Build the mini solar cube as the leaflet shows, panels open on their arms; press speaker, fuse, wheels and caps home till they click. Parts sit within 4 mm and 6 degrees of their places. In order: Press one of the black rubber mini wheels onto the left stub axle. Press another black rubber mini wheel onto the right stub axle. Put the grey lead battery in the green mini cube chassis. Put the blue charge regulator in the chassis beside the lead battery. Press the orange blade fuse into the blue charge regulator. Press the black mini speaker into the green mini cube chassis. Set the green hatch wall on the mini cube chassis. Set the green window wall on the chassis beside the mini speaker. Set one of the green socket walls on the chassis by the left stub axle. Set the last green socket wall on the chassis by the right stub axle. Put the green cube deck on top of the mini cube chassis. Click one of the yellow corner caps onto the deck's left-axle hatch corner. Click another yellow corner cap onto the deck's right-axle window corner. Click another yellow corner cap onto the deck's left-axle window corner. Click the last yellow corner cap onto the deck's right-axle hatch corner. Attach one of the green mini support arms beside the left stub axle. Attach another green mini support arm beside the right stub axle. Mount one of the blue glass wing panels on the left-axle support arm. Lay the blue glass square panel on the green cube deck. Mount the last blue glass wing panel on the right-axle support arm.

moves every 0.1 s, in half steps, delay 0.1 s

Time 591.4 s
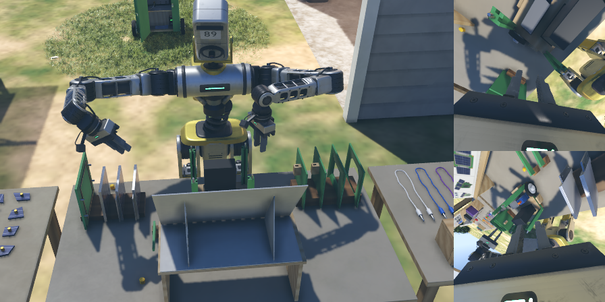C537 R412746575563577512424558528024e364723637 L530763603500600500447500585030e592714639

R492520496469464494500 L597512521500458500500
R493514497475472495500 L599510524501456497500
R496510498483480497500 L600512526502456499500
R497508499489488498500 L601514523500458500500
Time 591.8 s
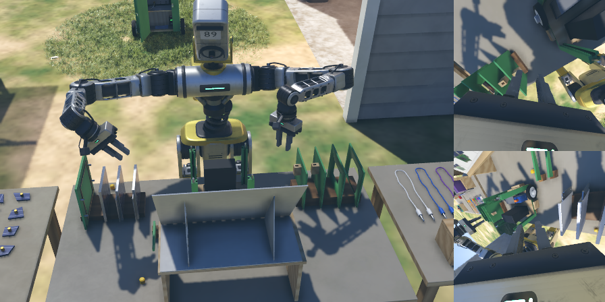C537 R411750574563577512424564493024e364726637 L551766608500600500422500563030e605719656

R499504498494494499500 L601516521500458500500
L601518521501456497500
R500500500 L600522519501456497500
L598524516500458500500
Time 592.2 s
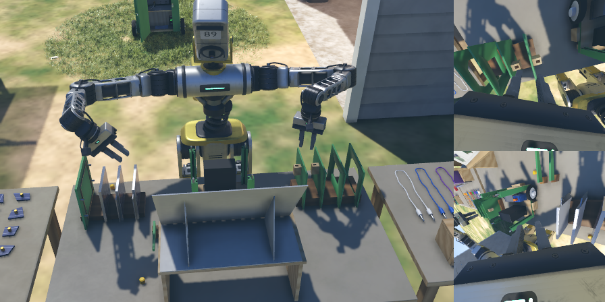C537 R411751574563576512425564485024e364726637 L573769613500600500406500535030e611728673

L593526512500460500500
L583526509501464497500
L569522506501470497500
L557518505500476500500
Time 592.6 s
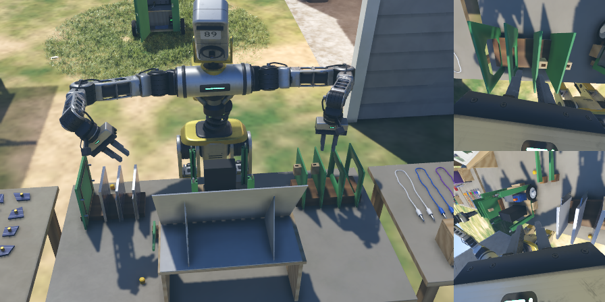C537 R411751574563576512425564486024e364726637 L591774616500600500400500508030e613733684

L541514503500482500500
L526510502499488498500
L513506501499494498500
L507502503
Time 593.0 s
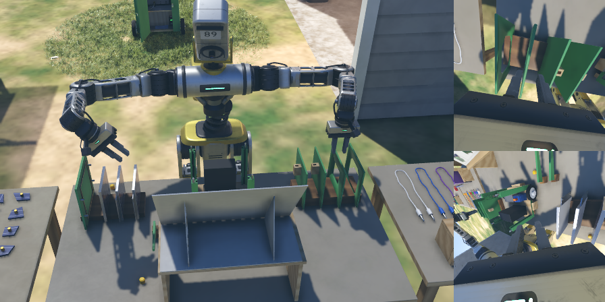C537 R411751574563576512425564486024e364726637 L602778617500600500400500491030e613735687

L504500502
hold
L500500500500498500500
hold
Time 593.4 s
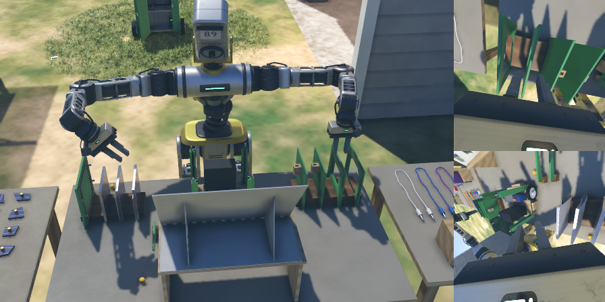C537 R411751574563576512425564486024e364726637 L604778617500600500401500490030e613735688

hold
L501522502501502502500
L504542502
L504554502499500503500
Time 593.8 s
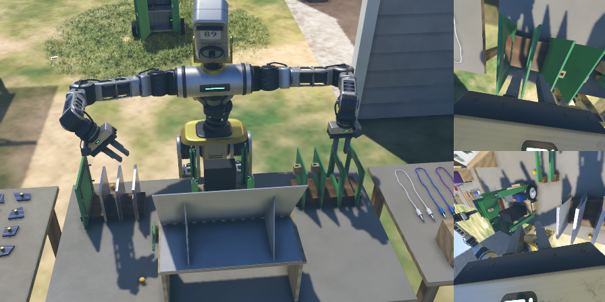C537 R411751574563576512425564486024e364726637 L604780617500600500401500489030e613735688

L501554502
L500544500
L499532498
L499516498
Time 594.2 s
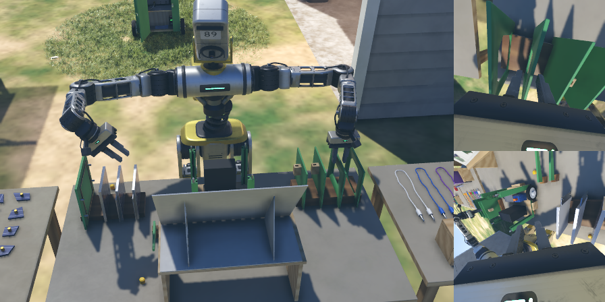C537 R411751574563577512425564486024e364726637 L604791618499600500401499489030e613736689

hold
L500500500
L500500500500500500470
hold
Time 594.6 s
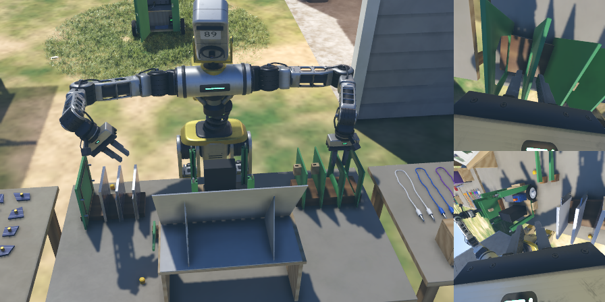C537 R411751574563576512425564486024e364726637 L604793617499600500401499489030e613736689

hold
hold
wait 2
L500476500
L500450500
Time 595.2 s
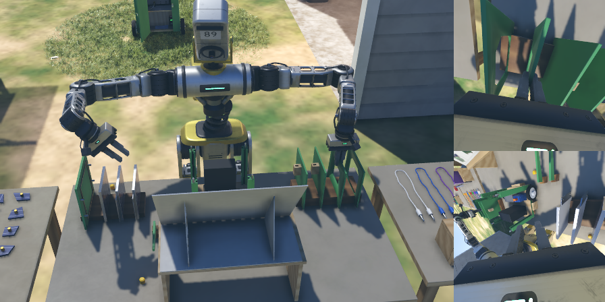C537 R411751574563576512425564486024e364726637 L604793617499600500401499489006e613736689

L498424501500502500500
L494408499500504500500
L487392495500510500500
L478382489500514500500
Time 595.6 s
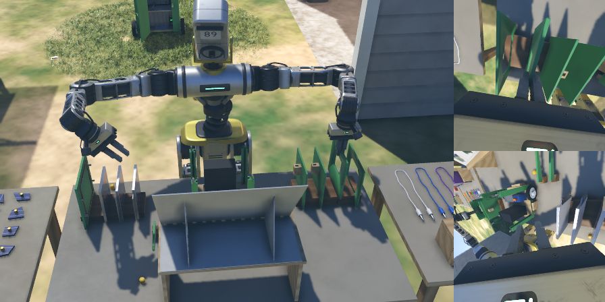C537 R411751574563576512425564486024e364726637 L604778617499600500400499491006e613735688

L474380486500518500500e496462455
L473386485500520500500e493450454
L475406485500516500500e490442463
L479426487502512499500e488442475
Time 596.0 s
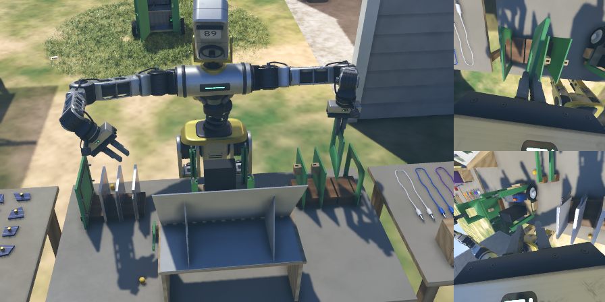C537 R411751574563577512425564486024e364726637 L599753615498600500400499504006e612727679

L482436488500512500500e486442483
L479434487500512500500e482438488
L468418481499518498500e471422479
L452404472499528498500e458410470
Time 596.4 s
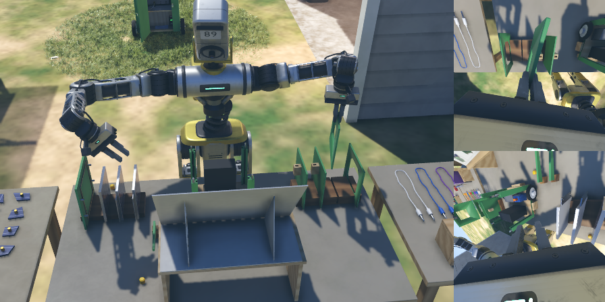C537 R411751574563577512425564486024e364726637 L595739612498600501401498512006e609714675

L434412467499534498500e452416462
L421430466500538500500e451432461
L413454465498540501500e453448457
L408476464498542501500e457462454
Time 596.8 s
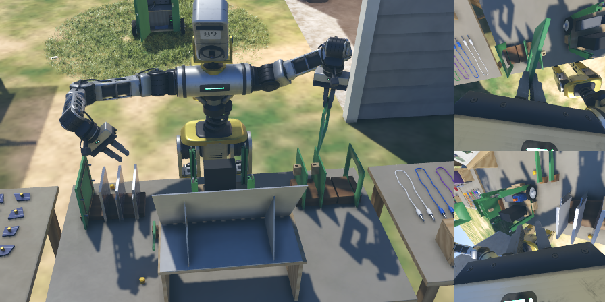C537 R411751574563577512425564486024e364726637 L581719606500600501407499537006e599697667

L400496464500542500500e458472453
L396512465500542500500e459478451
L395518463498542501500e456484450
L395520463498542501500e452486448
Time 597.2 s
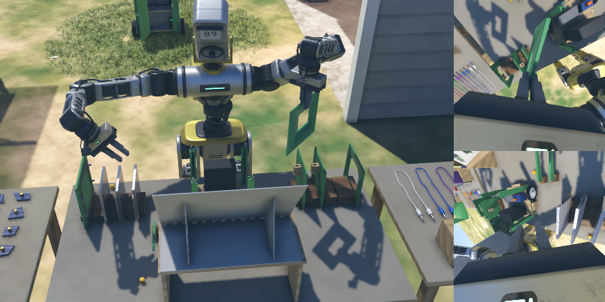C537 R411751574563577512425564486024e364726637 L560717598500600501423500564006e590690657

L395520463500540500500e446488445
L396518462500540500500e439492442
L397516459498540501500e433496444
L397514456498538501500e426498444
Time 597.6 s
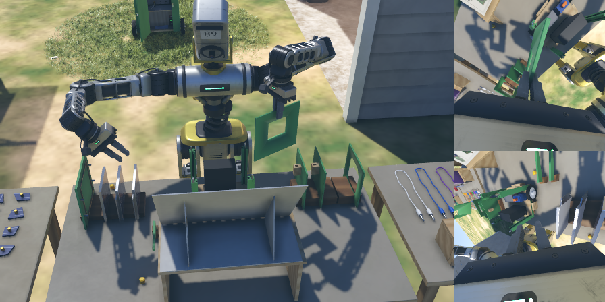C537 R411752574563577512425564486024e364726637 L537721589500600501447500585006e578687645

L395514456500534500500
L394512454500532500500
L395512453500530500500
L402514456498528501500
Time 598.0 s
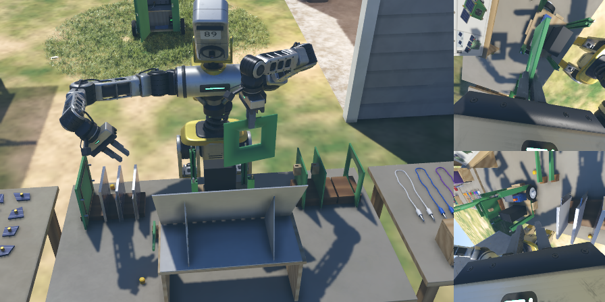C537 R411751574563577512425564486024e364726637 L514724580500600501471499596006e559688632

L419522463497522499500
L440530473497516499500
L467532484
L488528493500502500500
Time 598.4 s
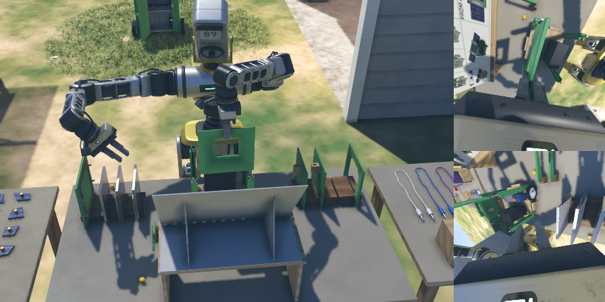C537 R410752574563577512425564486024e364726637 L496729572501600500488500599006e541693624

L497518499
L497510499
hold
hold
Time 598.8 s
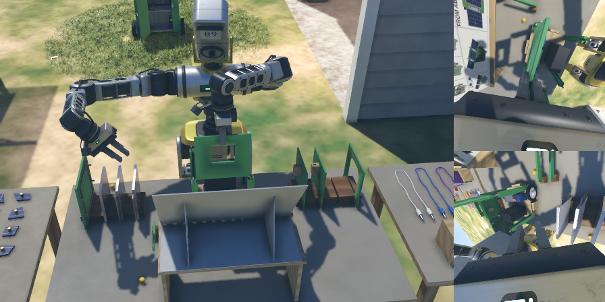C537 R411751574563577512425564486024e364726637 L494734571500600500489500599006e541695623

L501500502
hold
hold
hold
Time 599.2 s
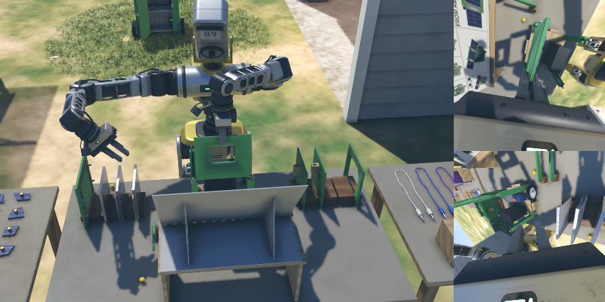C537 R411751574563576512425564486024e364726637 L494734571501600500489500599006e541695623

L496500501501502497500
L494502502501502494500
L494506502
L498508501
